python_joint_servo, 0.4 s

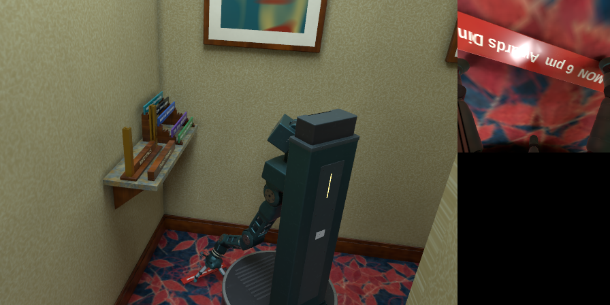R joints -5 17 42 46 -58 83, 418 98 7, -5 -1 -100, -20 -98 2, 148, tips 0 -108 136, 95 55 137, -94 54 138. Torso joints 86. Base. Camera -935 938 1529, 76 -50 -42, -53 -84 5
arm.servo_j([-0.095, 0.290, 0.739, 0.800, -1.012, 1.455])
arm.gripper.move(0.148)
arm.move_thumb(0.000, -0.108, 0.136)
arm.move_index(0.095, 0.055, 0.137)
arm.move_middle(-0.094, 0.054, 0.138)
torso.move(0.086)
base.move(0.000, 0.000, 0.000)

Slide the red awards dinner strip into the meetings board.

arm.servo_j([-0.091, 0.331, 0.636, 0.832, -0.984, 1.401])
arm.gripper.move(0.147)
arm.move_middle(-0.095, 0.054, 0.137)
